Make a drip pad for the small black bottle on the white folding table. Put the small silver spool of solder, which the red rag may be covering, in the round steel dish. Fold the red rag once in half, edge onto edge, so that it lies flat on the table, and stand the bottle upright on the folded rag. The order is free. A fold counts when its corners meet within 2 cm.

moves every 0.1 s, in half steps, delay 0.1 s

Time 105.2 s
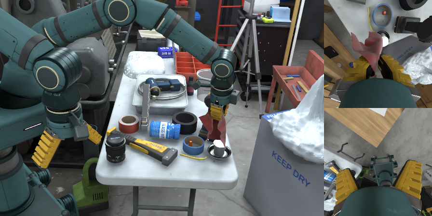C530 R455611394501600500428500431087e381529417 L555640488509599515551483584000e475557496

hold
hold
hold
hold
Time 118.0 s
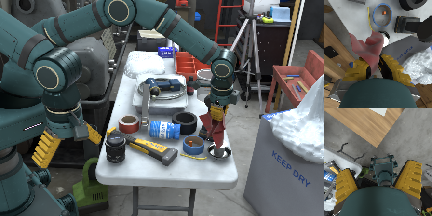C530 R455611394501600500428500431087e381529417 L555640488509599515551483584000e475557496

hold
hold
hold
hold
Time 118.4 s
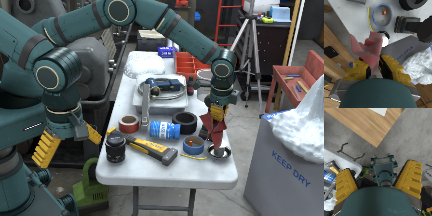C530 R455611394501600500428500431087e381529417 L555640488509599515551483584000e475557496

hold
hold
hold
hold
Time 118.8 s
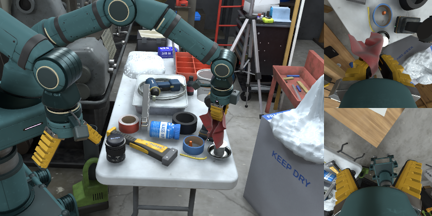C530 R455611394501600500428500431087e381529417 L555640488509599515551483584000e475557496

hold
hold
hold
hold
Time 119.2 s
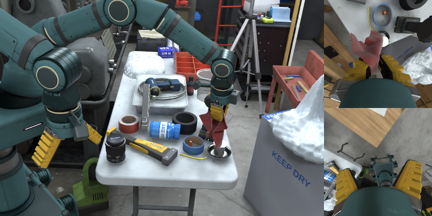C530 R455611394501600500428500431087e381529417 L555640488509599515551483584000e475557496

hold
hold
hold
hold
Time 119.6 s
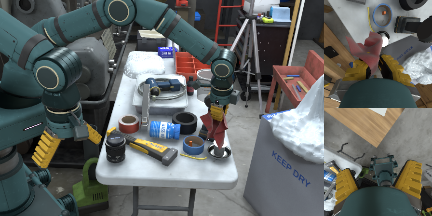C530 R455611394501600500428500431087e381529417 L555640488509599515551483584000e475557496

hold
hold
hold
hold
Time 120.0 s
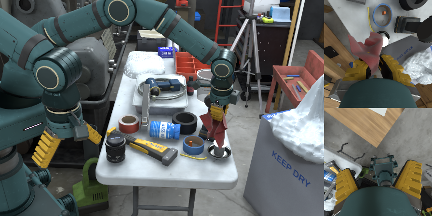C530 R455611394501600500428500431087e381529417 L555640488509599515551483584000e475557496

hold
hold
hold
hold
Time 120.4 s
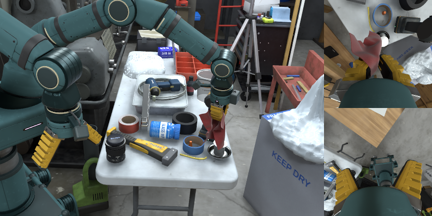C530 R455611394501600500428500431087e381529417 L555640488509599515551483584000e475557496

hold
hold
hold
hold
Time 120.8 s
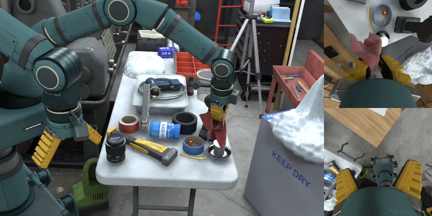C530 R455611394501600500428500431087e381529417 L555640488509599515551483584000e475557496

hold
hold
hold
hold
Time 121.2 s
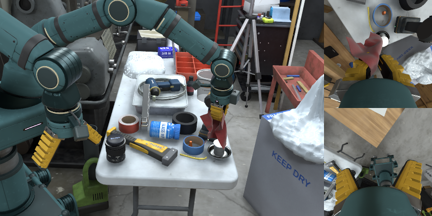C530 R455611394501600500428500431087e381529417 L555640488509599515551483584000e475557496

hold
hold
hold
hold
